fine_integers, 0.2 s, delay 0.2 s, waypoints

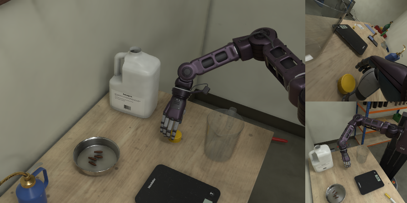R 333 -445 47, 0 0 -100, 64 76 0, 72, tips 13 -3 104, 18 82 105, 3 82 105, -10 82 102, -24 83 89. Camera 730 388 934, -26 -72 -64, -95 30 6
33293,-44477,4739,-10769,-29483,6,7173,1261,-251,10447,1766,8194,10523,339,8169,10523,-1044,8228,10222,-2382,8273,8858

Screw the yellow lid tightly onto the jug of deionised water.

33284,-44442,2924,-10759,-29482,7,7145,1273,-314,10464,1774,8160,10539,335,8272,10525,-1049,8174,10224,-2377,8277,8898
